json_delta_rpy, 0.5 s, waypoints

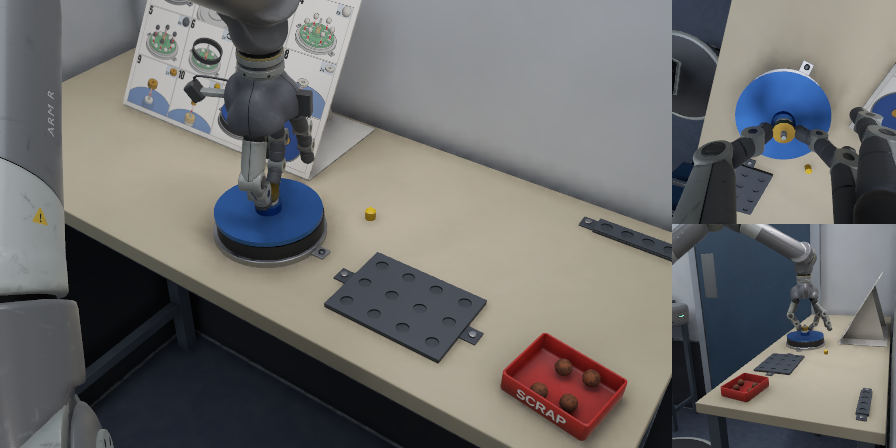R 628 284 80, 0 0 -100, 93 37 0, 25, tips 0 -25 175, 30 95 177, 0 22 177, -30 95 176. Camera -36 -309 701, 64 46 -61, 58 -81 0

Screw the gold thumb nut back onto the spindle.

{"arm": {"position": {"x": -1.0, "y": -0.7, "z": -0.1}, "rotation": {"roll": -0.4, "pitch": 0.1, "yaw": -59.7}, "grip": 0.07, "thumb": {"thumb_x": 0.0, "thumb_y": 18.3, "thumb_z": -7.1}, "index": {"index_x": 0.0, "index_y": -0.2, "index_z": 0.1}, "middle": {"middle_x": 0.0, "middle_y": -27.8, "middle_z": -12.1}, "ring": {"ring_x": 0.0, "ring_y": -0.6, "ring_z": 0.3}}}
